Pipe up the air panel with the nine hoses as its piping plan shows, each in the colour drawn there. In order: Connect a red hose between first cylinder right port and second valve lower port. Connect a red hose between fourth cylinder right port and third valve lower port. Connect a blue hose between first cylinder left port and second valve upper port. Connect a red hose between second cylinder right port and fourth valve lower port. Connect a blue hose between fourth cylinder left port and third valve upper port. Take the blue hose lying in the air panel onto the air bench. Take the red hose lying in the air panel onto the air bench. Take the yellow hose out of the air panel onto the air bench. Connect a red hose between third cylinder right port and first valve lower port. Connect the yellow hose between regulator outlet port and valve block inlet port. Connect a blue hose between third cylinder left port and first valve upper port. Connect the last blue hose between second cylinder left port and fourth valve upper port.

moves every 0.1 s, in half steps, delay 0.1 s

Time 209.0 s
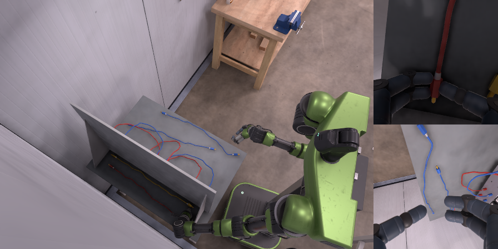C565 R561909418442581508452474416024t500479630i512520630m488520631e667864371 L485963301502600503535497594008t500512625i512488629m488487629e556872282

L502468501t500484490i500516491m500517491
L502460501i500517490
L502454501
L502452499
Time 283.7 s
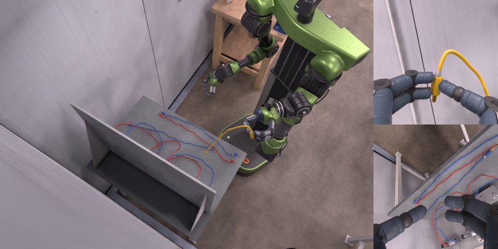C565 R517909496459581458539474411024t500479630i512520630m488520631e618864552 L549733346439481423421527556007t500513630i512490631m488488628e587823367

hold
L488500506500502500500t500484491i500516487m500515490
L474504507501504498500t500486492i500515488m500514491
L456508514501506496500
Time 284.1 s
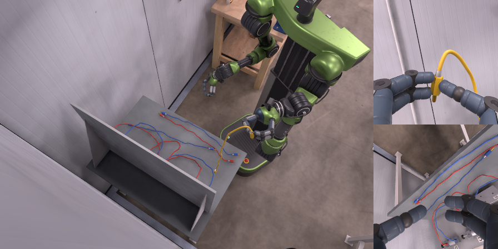C565 R517909496459581458539474411024t500479630i512520630m488520631e618864552 L548733346439481424422527556007t500513630i512490631m488488628e586824368

L444510519502506494500
L438514527502508494500
L435516533503508492500t500487493i500515489m500513491
L435518537503508492500
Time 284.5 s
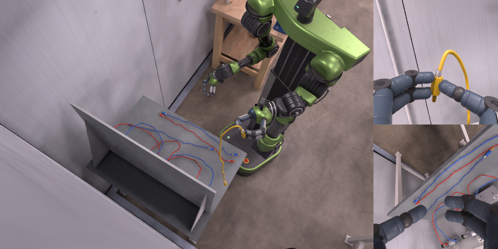C565 R517909496459581459539474411024t500479630i512520630m488520631e618864552 L540735348436483425424528559007t500513630i512490631m488488628e582824372

L431518542503510492500t500486492i500515488m500514490
L423522549505512491500
L411526554503514490500
L399530563504516488500
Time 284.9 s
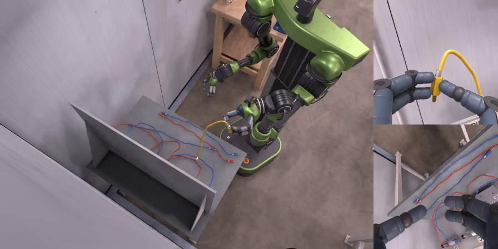C565 R517909496459581459539474411024t500479630i512520630m488520631e618864552 L529738354431488428429530563007t500513630i512490631m488488628e575825380

L391534569506516487500t500487493i500515489m500513491
L388538580506518487500t500486492i500515488m500514490
L390540586506518487500t500487493i500515489m500513491
L394542592507518485500
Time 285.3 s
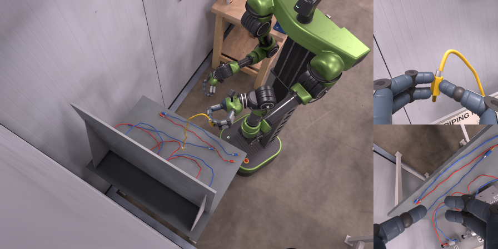C565 R517909496459581459539474411024t500479630i512520630m488520631e618864552 L512744364425495434437533570007t500513630i512490631m488488628e568827391

L398544596507518485500
L403546599507518485500t500486492i500515488m500514490
L406546602506518487500
L408548603506520487500
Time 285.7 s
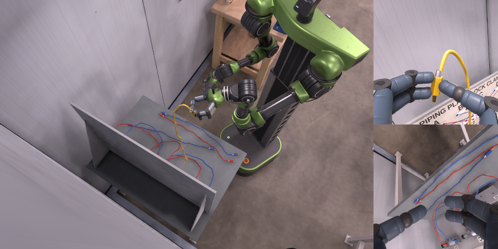C565 R517909496459581459539474411024t500479630i512520630m488520631e618864552 L494751379419504442447536577007t500513630i512490631m488488628e562828404

L409550604506520487500
L411552605507520485500
L412552607507518485500
L412554607507518485500
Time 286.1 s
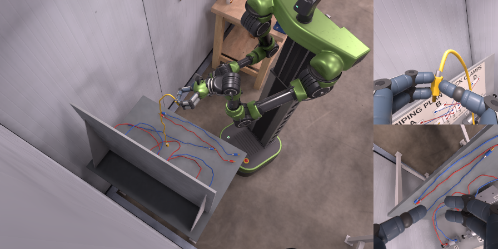C565 R517909496459581458539474411024t500479630i512520630m488520631e618864552 L479760396414512451458537583007t500513630i512490631m488488628e560828415

L414556605506518487500
L415558604506520487500
L416560602507520485500
L416562599507520485500
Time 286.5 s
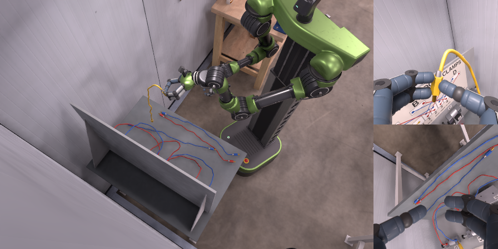C565 R517909496459581458539474411024t500479630i512520630m488520631e618864552 L464769413411521460469537588007t500513630i512490631m488488628e558828424

L414564598507520485500t500484491i500517487m500515489
L412568594507522485500t500482489i500519485m500517488
L412572591508522483500t500481487m500518487
L413576584508522483500i500519484
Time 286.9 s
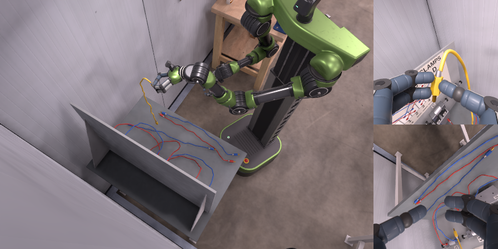C565 R517909496459581458539474411024t500479630i512520630m488520631e618864552 L449780429409530470482536592007t500512630i512490631m488488628e556825431

L415580581509524482500t500481488
L421580570508524483500
L427580562509524482500t500483490
L436576554508522483500
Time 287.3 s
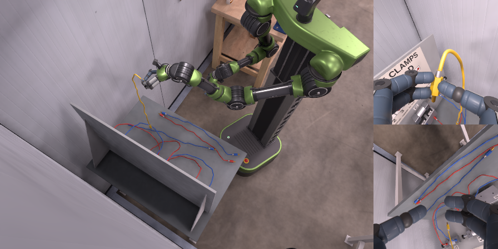C565 R516909496459581458539474411024t500479630i512520630m488520631e618864552 L435793442410540483497533594006t500511628i512489631m488487628e553819434

L443568546507520485500
L450560540506518487500
L454552535506516489500
L458546530506514489500
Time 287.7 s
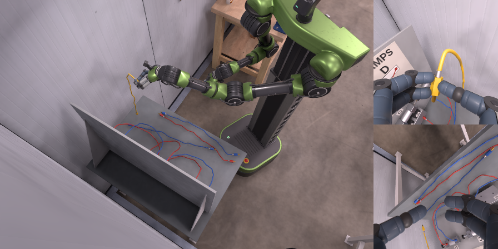C565 R516909496459581458539474411024t500479630i512520630m488520631e618864552 L424805451413549494510529595006t500511628i512489631m488487628e549809436

L462546526506514489500
L471540518505512491500
Re497502498 L485530509t500483491m500519485e488360496
L500514500502504497500e495398496
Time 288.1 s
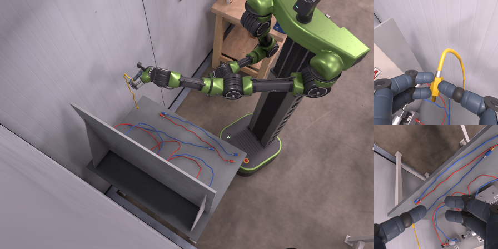C565 R516909496459581458539474411024t500479630i512520630m488520631e618864552 L417813456416554502519526595006t500511628i512489631m488487628e546793436

Le497440498
hold
Lt500486494i500518485m500517487
Lt500490497i500515488m500514489
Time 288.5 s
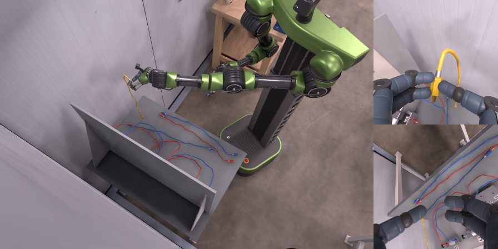C565 R517909496459581458539474411024t500479630i512520630m488520631e618864552 L416815457417555504521524595006t500512629i512489631m488487628e545779435

hold
Lt500488495
hold
Lt500485492m500512492
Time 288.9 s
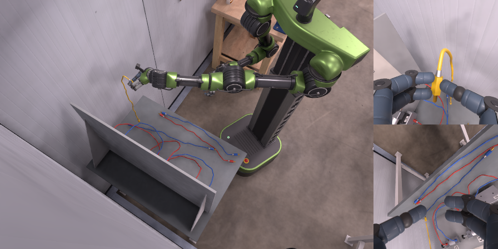C565 R516909496459581458539474411024t500479630i512520630m488520631e618864552 L416815456417556504521524595008t500514632i512490630m488489627e545779435

hold
hold
hold
hold
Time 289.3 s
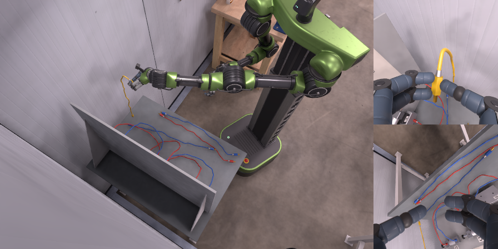C565 R517909496459581458539474411024t500479630i512520630m488520631e618864552 L416815457417556504521524595008t500514632i512490630m488489627e545779435

hold
hold
Lt500485490i500514489
hold
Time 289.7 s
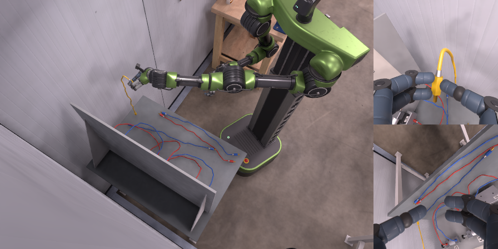C565 R517909496459581458539474411024t500479630i512520630m488520631e618864552 L416815457417556504521524595008t500514632i512490630m488489627e545779435

hold
hold
hold
hold
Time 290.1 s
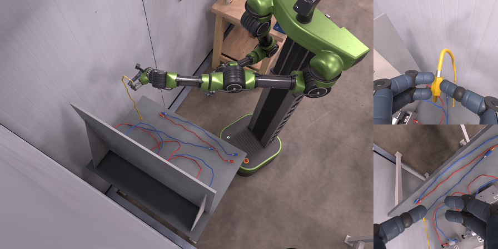C565 R517909496459581458539474411024t500479630i512520630m488520631e618864552 L416815457417556504521524595007t500514631i512490630m488488627e545779435

hold
hold
hold
hold
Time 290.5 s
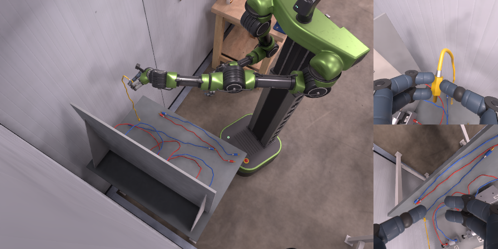C565 R517909496459581458539474411024t500479630i512520630m488520631e618864552 L416815457417556504521524595007t500514631i512490630m488488627e545779435

hold
hold
hold
hold
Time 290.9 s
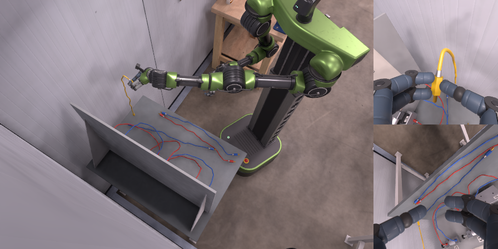C565 R517909496459581458539474411024t500479630i512520630m488520631e618864552 L416815457417556504521524595007t500514631i512490630m488488627e545779435

hold
Lt500485491i500514490m500512493
hold
hold
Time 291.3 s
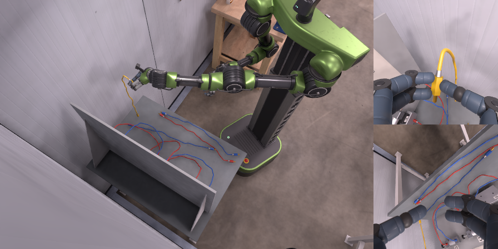C565 R517909496459581458539474411024t500479630i512520630m488520631e618864552 L416815457417556504521524595007t500514631i512490630m488488627e545779435

hold
hold
hold
hold
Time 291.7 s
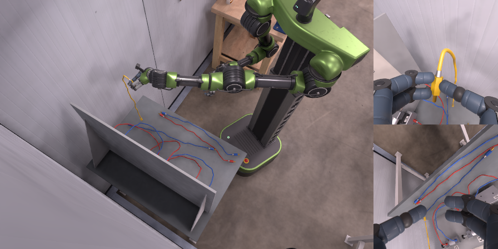C565 R517909496459581458539474411024t500479630i512520630m488520631e618864552 L416815457417556504521524595007t500513630i512490631m488488628e545779435

hold
hold
hold
hold
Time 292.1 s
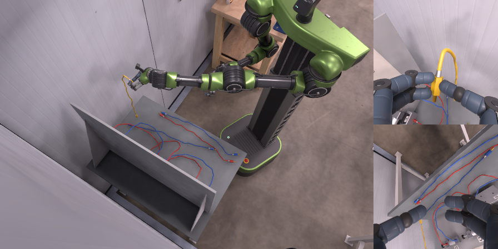C565 R517909496459581458539474411024t500479630i512520630m488520631e618864552 L416815457417556504521524595007t500513630i512490631m488488628e545779435

hold
hold
hold
hold
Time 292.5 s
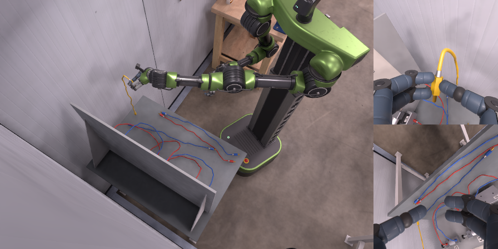C565 R517909496459581458539474411024t500479630i512520630m488520631e618864552 L416815457417556504521524595007t500513630i512490631m488488628e545779435

hold
hold
hold
hold
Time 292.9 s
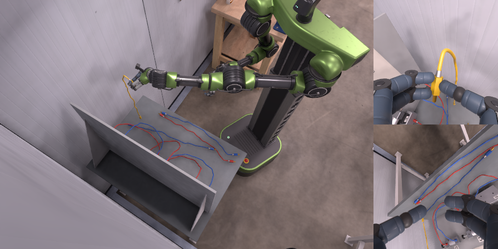C565 R517909496459581458539474411024t500479630i512520630m488520631e618864552 L416815457417556504521524595007t500513630i512490631m488488628e545779435

hold
hold
hold
hold
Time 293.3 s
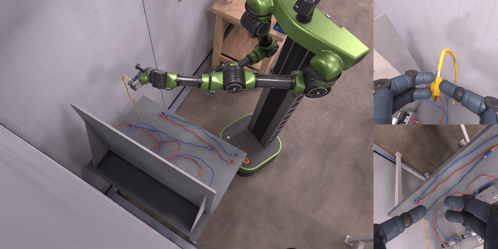C565 R517909496459581458539474411024t500479630i512520630m488520631e618864552 L416815457417556504521524595007t500513630i512490631m488488628e545779435

hold
hold
hold
hold
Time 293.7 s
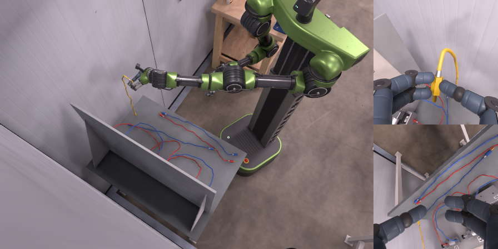C565 R517909496459581458539474411024t500479630i512520630m488520631e618864552 L416815457417556504521524595007t500513630i512490631m488488628e545779435

hold
hold
hold
hold
